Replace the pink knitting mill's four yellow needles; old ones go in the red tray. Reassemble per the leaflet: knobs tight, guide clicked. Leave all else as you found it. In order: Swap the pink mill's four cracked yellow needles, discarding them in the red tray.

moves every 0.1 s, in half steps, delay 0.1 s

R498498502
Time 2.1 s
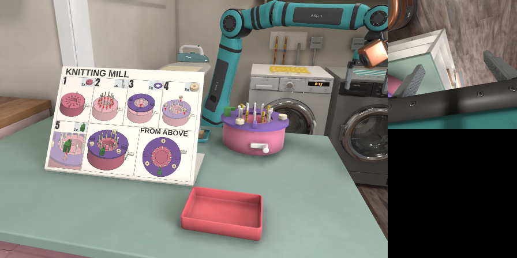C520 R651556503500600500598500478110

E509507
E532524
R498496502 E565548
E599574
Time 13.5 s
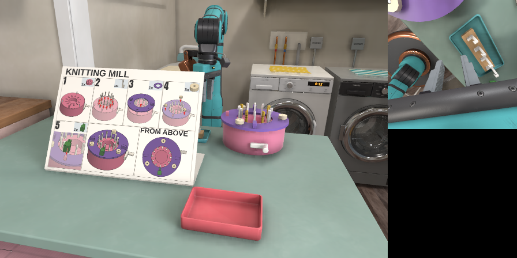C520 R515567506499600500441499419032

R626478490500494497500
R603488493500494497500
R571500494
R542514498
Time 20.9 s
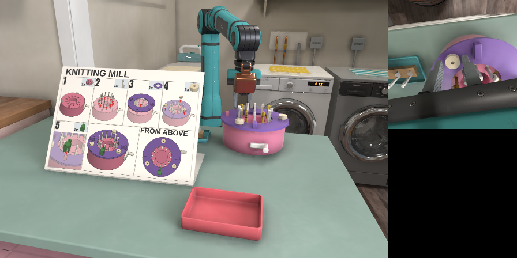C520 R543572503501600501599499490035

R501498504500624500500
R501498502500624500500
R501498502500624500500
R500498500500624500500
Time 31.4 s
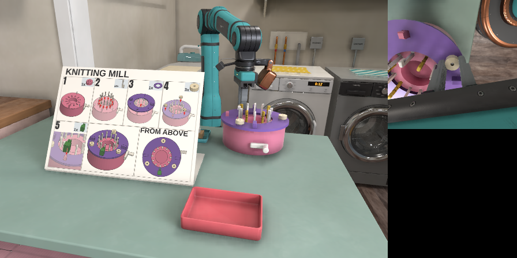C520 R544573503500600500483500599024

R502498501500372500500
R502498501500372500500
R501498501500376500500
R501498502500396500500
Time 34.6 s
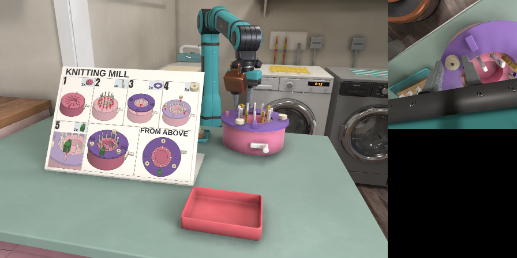C520 R544572503500600501587500450035

R500498503500624500500
R499500502500604500500
R499502502500576500500
R500502502500542500500
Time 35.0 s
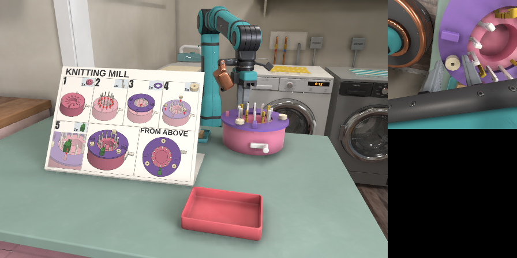C520 R543572503500600500517500401035

R500500502500518500465
hold
hold
hold
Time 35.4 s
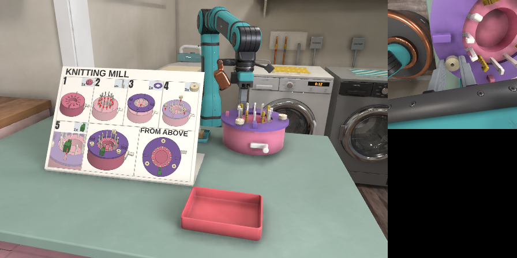C520 R543573503500600500498500400024

R500498502500492500500
R500498502500454500500
R500498502500410500500
R500498502500380500500
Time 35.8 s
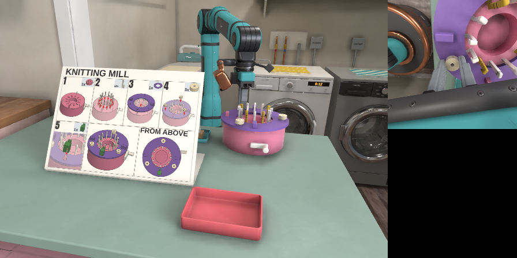C520 R543573503500600500515500401024

R500498502500372500500
R500498500500372500500
R500498500500372500500
R500498500500372500500
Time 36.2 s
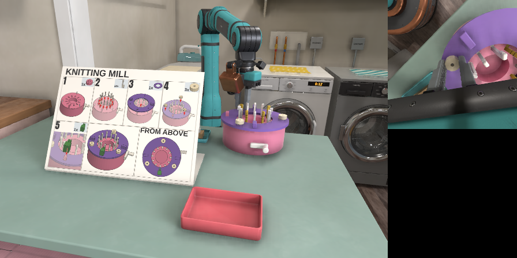C520 R543573503500600500582500443024

R500498500499372498500
R500498500499372498500
R500498500498372500500
R502498500498372500500
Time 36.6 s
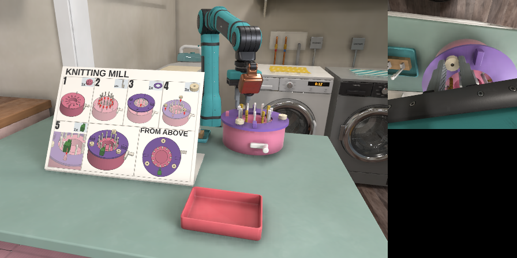C520 R544573503500600501598500521024

R502498501498372499500
R502498501500370500500
R501498501500370500500
R503498500499372498500
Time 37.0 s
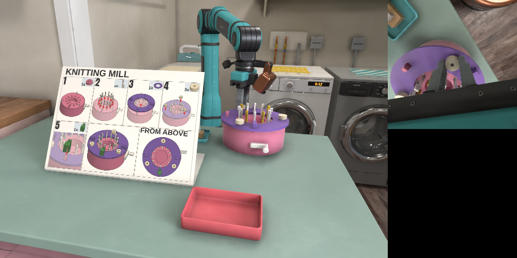C520 R544573503499600500550500587024

R503498501499372498500
R502498502500372498500
R502498500500372500500
R502498500500372500500
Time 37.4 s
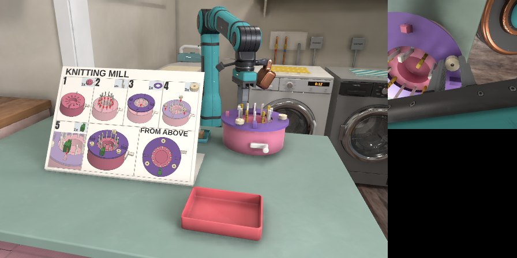C520 R544573503500600500470500595024

R502496501500378500500
R502492501501416498500
R501486501
R501488502500492500500
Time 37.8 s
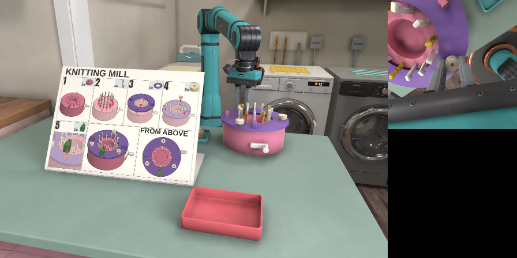C520 R544572503500600500418500557024

hold
hold
hold
R501488502
R501478502
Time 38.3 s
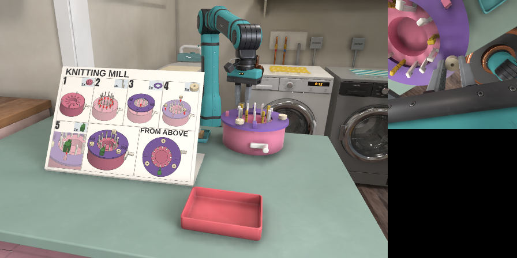C520 R544571503500600500417500556024

R503458501500502500500
R505446497500508500500
R514448485500526500500
R527460472500548500500
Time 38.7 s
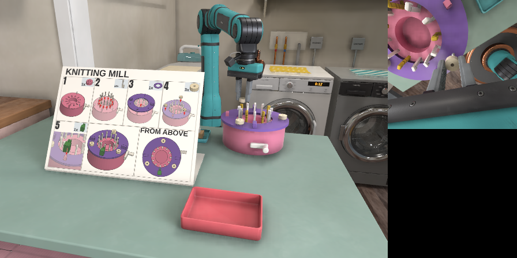C520 R544565503500600500418500557024

R541478458500574500500
R550490448500592500500
R553498443498600499500
R556500442498602499500
